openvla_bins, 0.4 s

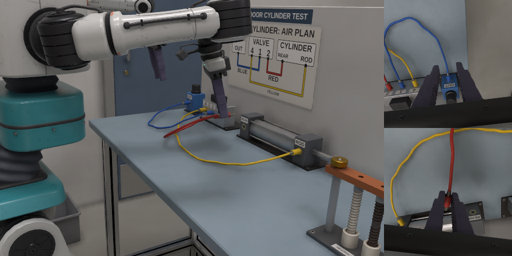R 92 -45 1099, 22 92 31, -10 -30 95, 14. L -120 -197 1420, 17 90 41, -49 -28 82, 35. Base. Camera 404, 3 -95 -30

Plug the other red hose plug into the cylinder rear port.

136 141 164 128 73 110 1 128 128 128 128 128 128 69 128 128 128
